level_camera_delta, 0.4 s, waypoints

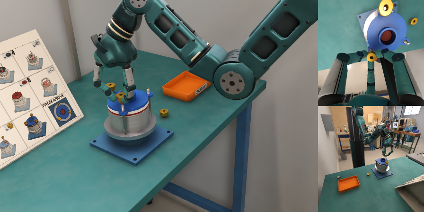R -121 454 835, 0 100 0, 99 0 13, 20, tips 0 -18 152, 18 10 152, -15 8 152. Base. Camera 1494, -3 51 86, 100 6 0

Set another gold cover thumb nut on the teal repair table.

R607509588500521501485t500517491i477486485m521488487 B500500500
